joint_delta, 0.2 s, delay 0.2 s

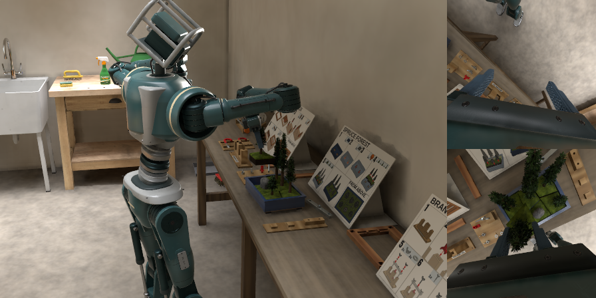R joints 99 25 -101 114 -99 90 123, 419 -84 228, 24 -17 -96, -57 -82 1, 44. L joints 111 90 -89 138 -73 105 -113, 269 329 314, 0 0 -100, -29 96 0, 110. Torso joints 508. Base. Camera -702 -1619 877, 49 80 -34, 85 -52 0

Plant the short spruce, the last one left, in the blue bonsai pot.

R421463449453415457557491 L500501500500500500500500 B500500500
